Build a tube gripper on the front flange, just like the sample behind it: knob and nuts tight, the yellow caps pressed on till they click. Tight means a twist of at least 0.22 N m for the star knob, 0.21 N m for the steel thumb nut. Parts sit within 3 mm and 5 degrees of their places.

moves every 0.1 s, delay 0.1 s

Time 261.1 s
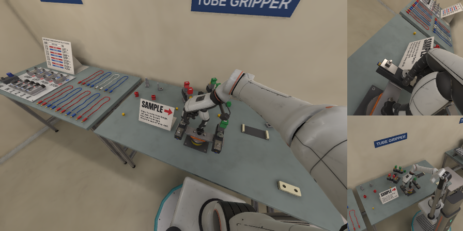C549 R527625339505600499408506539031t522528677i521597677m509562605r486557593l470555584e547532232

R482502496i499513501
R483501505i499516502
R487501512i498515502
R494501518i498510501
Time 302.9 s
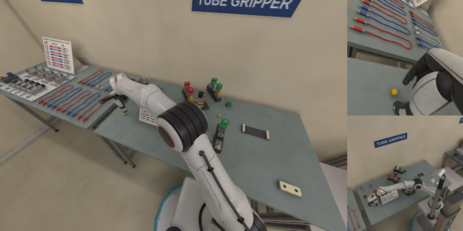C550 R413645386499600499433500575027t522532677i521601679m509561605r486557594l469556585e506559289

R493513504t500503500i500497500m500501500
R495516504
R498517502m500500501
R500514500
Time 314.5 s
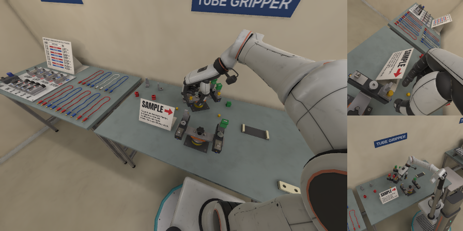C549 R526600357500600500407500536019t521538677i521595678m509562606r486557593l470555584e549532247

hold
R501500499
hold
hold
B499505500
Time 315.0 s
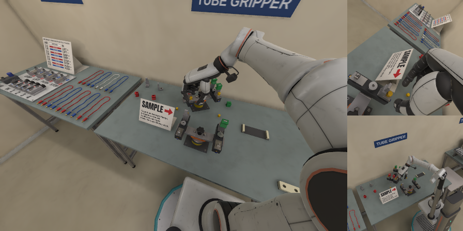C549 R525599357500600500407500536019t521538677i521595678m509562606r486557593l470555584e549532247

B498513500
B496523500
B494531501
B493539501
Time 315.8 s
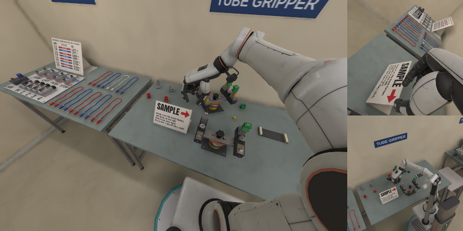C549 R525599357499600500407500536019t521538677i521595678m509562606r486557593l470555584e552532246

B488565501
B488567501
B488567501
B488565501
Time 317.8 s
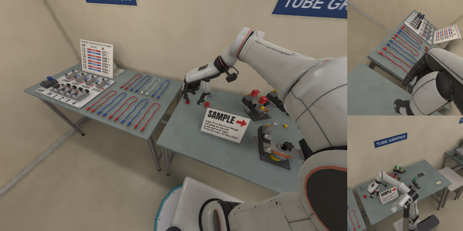C549 R526599359500600500408500538024t521535677i522598678m509562606r486557593l470555584e549532247

R518506525500509500500
R524509533501512500500
R528511541501514500500
R531512546501516500500
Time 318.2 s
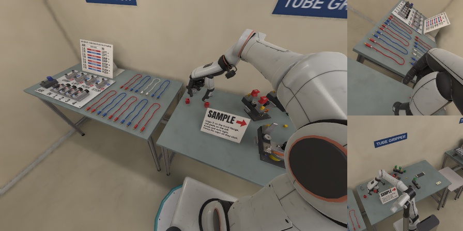C549 R535602371500600499415500552031t521530677i522603678m509562606r486557593l470555584e550533255

R534512548501517500500
R534511550502518500500
R534512552502518499500
R531515552502518499500
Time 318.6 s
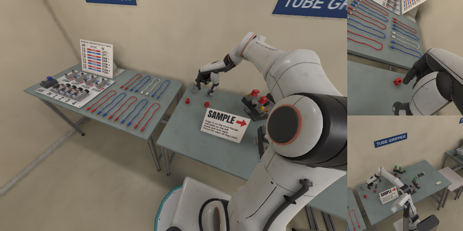C550 R549608393499600498431501572031t521530677i522603678m509562606r486557593l470555584e555537271

R530518552503518499500
R531518550503518499500
R533517548503518499500
R532519545503516499500
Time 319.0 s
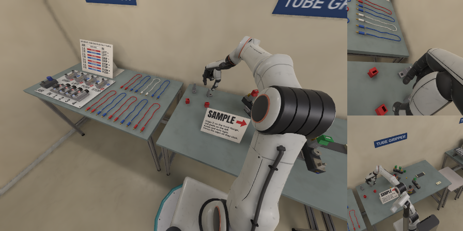C550 R563616416499600498453501588031t521530677i522603678m509562606r486557593l470555584e559546288

R528520541503514499500
R522520535502513499500
R517519529502511499500
R512519521503507498500
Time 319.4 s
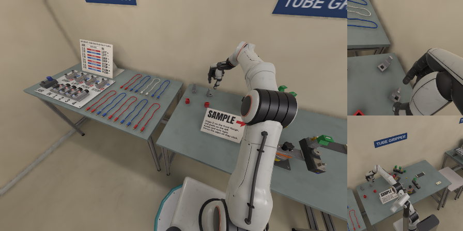C550 R574625433498600498472501596031t521530677i522603678m509562606r486557593l470555584e564559302

R508517512502504498500
R503512505502502499500
R500508501
hold
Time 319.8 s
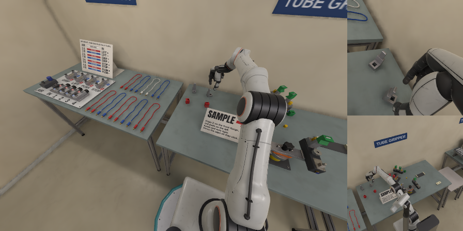C550 R576633438499600500478500597031t521530677i522603678m509562606r486557593l470555584e565564307

hold
hold
hold
R498503501
R496507504500501500500
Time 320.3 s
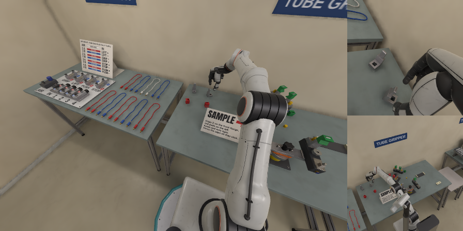C550 R576633438500600500477500597031t521530677i522603678m509562606r486557593l470555584e564564307

R494513506
R494518506
R497523504
R500525501501501500500
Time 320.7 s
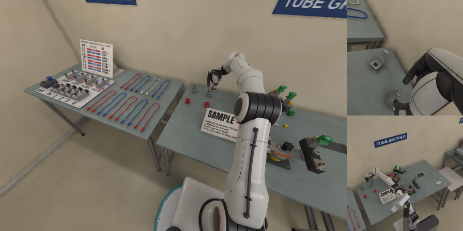C550 R574639441500600500478500598031t521530677i522603678m509562606r486557593l470555584e564567309

R501521500
R500515500
R500510499
R501507498
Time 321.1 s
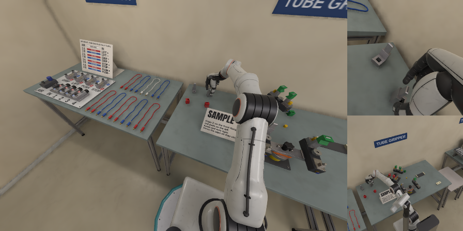C550 R574649442500600500479499598031t521530677i522603678m509562606r486557593l470555584e564568311

R501502499
hold
hold
hold
hold
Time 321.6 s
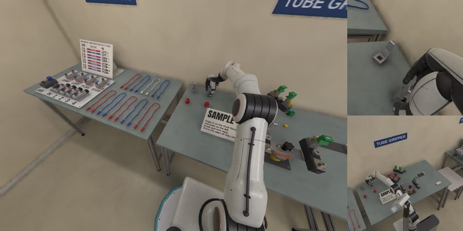C550 R574651442500600501479499598031t521530677i522603678m509562606r486557593l470555584e564569311

hold
hold
R500498498
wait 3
R499499498t500504500i500498500
R498498498t500506500i500496500
hold
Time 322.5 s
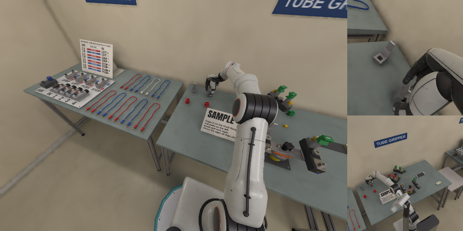C550 R574651442500600501479499598031t521530677i522603678m509562606r486557593l470555584e564568310

Rt500505500i500496500
Rt500504500i499496500
Rt500504500i499496500
Rt500504500i500495500
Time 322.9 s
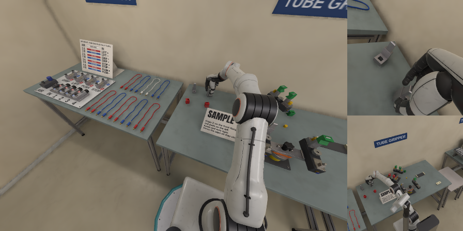C550 R573650441500600501479499598021t521537677i522599678m509561605r486557593l470555584e563568310

Rt500504500i500495500
Rt500504500i500495500
Rt500504500i500495500
Rt499501500i500495500
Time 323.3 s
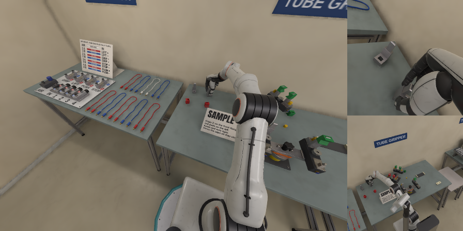C550 R573650441500600501479499598013t522542677i522593678m509561605r486557593l470555584e563568310

Rt500503499i500496499
Rt500510497i501490497m500500497r500500497l500501498
Rt501517495i502485495m500499495r500500496l501500496
Rt501518495i502484495m500500495r500500496l501501496
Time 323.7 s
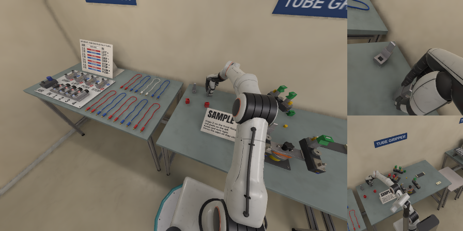C550 R573650441500600501479499598011t521543677i522590678m509562605r486557593l470556584e563568310

Rt502518495i503484495m500500495r500500496l501501496
Rm500500495r500500496l501501497
Ri502484495m500500496r500501496l500501497
Rm500500496r500501496l500501497
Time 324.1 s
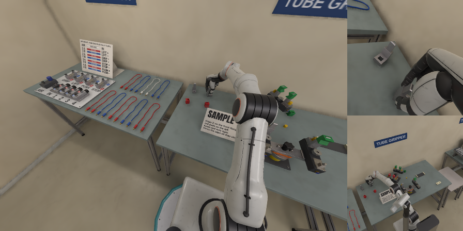C550 R573651441500600501479499598010t521544676i522590678m509562599r486557588l470557579e563568310

Rm500500496r500501496l500501497
Rm500500496r500501496l500501497
Rm500501496l500501497
Rr499502498
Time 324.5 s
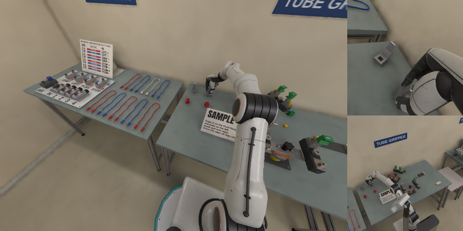C550 R573650441500600501479499598010t521544676i522589678m509562592r486558582l470558574e563568310

R500498499m500502498r499502498
R500494499
R501488498
R503479495500502500500
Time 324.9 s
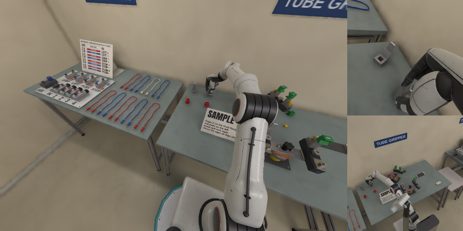C550 R573650441500600501479499598011t521544676i522590678m509564589r486560580l469559572e563568310

R506473490500504500500
R511468480500508500500
R517468471500512500500
R522469462500515500500
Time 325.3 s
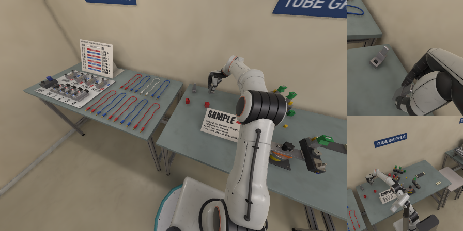C550 R576639437500600501486499599011t521544676i522590678m509564589r486560580l469559572e563561304

R527471455499518500500
R529471453499519500500
R530471451499520499500
R529475451498520499500
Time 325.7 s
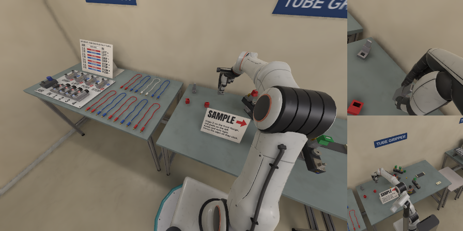C550 R585628421499600502509498600011t521544676i522589678m509564589r486560580l469559572e561545286

R529479450498520500500
R529481447498520500500
R529481445498521499500
R529481447498521499500
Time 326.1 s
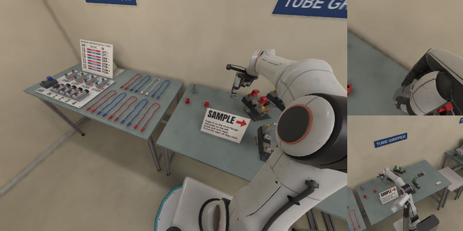C550 R599617397499600503543498590011t521544676i522589678m509564589r486560580l469559572e557536267

R530482448498521499500
R529482449497520499500
R530482448497521499500
R529485448498521500500
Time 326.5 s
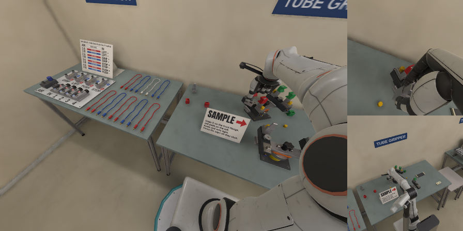C549 R610610377499600503566498575011t521544676i522589678m509564589r486560580l469559572e553532251

R529488447498522500500
R529489449498521499500
R530488450498521499500
R531490450497522500500
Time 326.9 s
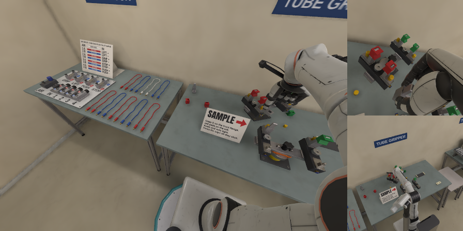C549 R623604355500600504587499550011t521544676i522589678m509564589r486560580l469559572e548532240

R532493450497522500500
R531495449498522499500
R530495448498522499500
R530498447498521499500
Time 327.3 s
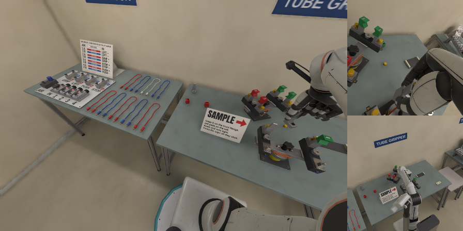C549 R638600330500600503599499515011t521544676i522589678m509564589r486560580l469559572e544532236

R531500448498521499500
R529502452498520500500
R527504456498519500500
R522509464498516499500
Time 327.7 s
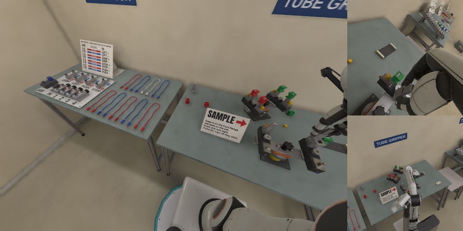C549 R651600308501600503599500483011t521544676i522589678m509564589r486560580l469559572e543532236

R519514470498513499500
R513518480498509499500
R509519488498505499500
R504515495498502500500
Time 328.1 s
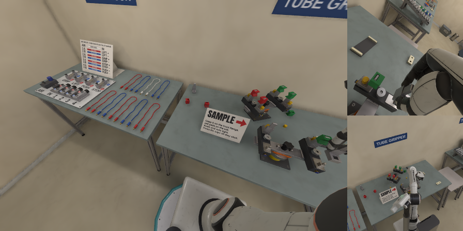C549 R659606295502600502593499464011t521544676i522589678m509564589r486560580l469559572e545532238

R502509499499501500500
R500504500
Rt503518495r500501499
R500500500
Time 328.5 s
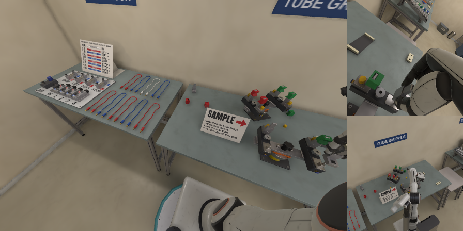C549 R661611293502600501593499462011t521544676i522589678m509564589r486560580l469559572e546532239

hold
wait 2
R499499500
R499500500
R499500500
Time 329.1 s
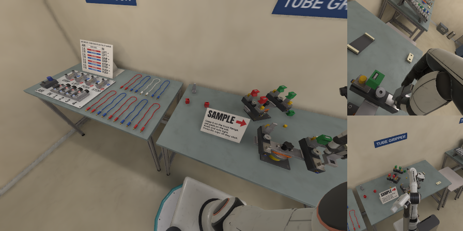C549 R661611294502600501593499462011t522544676i522589678m509564589r486561579l469559572e546532239

hold
hold
R500500501499499500500
R500501502498498500500
R500503502498498501500
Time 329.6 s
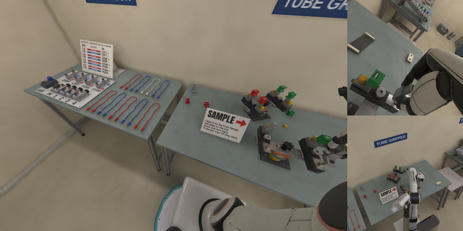C549 R661611294502600500593498463011t522544676i522589678m509564589r486561579l469559572e546532240

R499503502
R499503502
R499503501
R499504500
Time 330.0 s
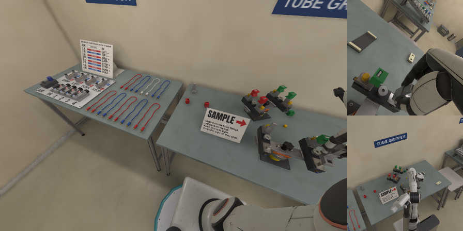C549 R660613295501600499593499464011t522544676i522589678m509564589r486561579l469559572e547532240

R499504500
R499504500
R500504500
R500505500
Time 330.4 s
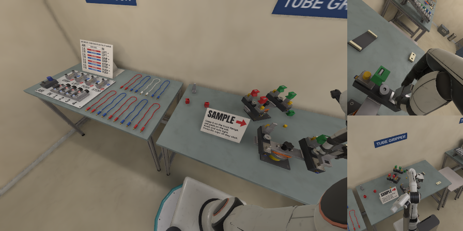C549 R660615295501600499593499464011t522544676i522589678m509564589r486561579l469559572e548532241

R500505500
R499505500t501516495
R499506499
R499507499
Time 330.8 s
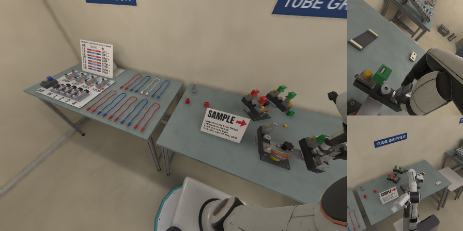C549 R660617295501600498593499464010t522545676i522589678m509564589r486561579l469559572e548532241

R500506499
R500505500
R500505500
R500505500
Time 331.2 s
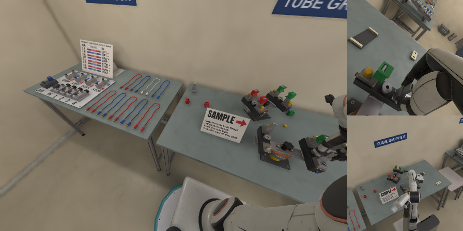C549 R660620295501600499593499464011t522545676i522590678m509564589r486561579l469559572e549532241

R500499500
hold
hold
hold
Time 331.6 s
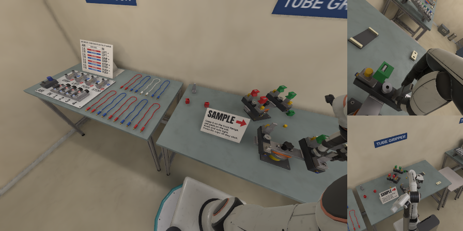C549 R660620295501600499593499464011t522545676i522590678m509564589r486561579l469559572e549532241

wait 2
Rt502514496i502487496
R500499501t501505499i501495499
Rt500499500i500501500
R500498500500499500500t500499500i500501500
R500497500t500498500i500501500
